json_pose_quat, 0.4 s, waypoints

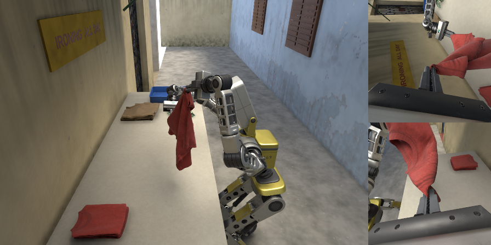R 445 -43 302, 0 82 -58, 99 7 9, 3. L 371 159 562, 55 -75 -36, 9 48 -87, 3. Base. Camera 428 1203 923, -3 -89 -45, -100 4 -1
{"right": {"position": [0.445, -0.043, 0.302], "rotation": [0.305, -0.591, -0.663, -0.343], "gripper": 0.003}, "left": {"position": [0.371, 0.159, 0.562], "rotation": [0.272, -0.108, 0.817, -0.497], "gripper": 0.003}, "base": [0.000, 0.000, 0.000]}

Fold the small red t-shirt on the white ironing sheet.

{"right": {"position": [0.418, -0.086, 0.333], "rotation": [0.210, -0.582, -0.716, -0.323], "gripper": 0.006}, "left": {"position": [0.355, 0.174, 0.537], "rotation": [0.279, -0.080, 0.851, -0.437], "gripper": 0.005}}
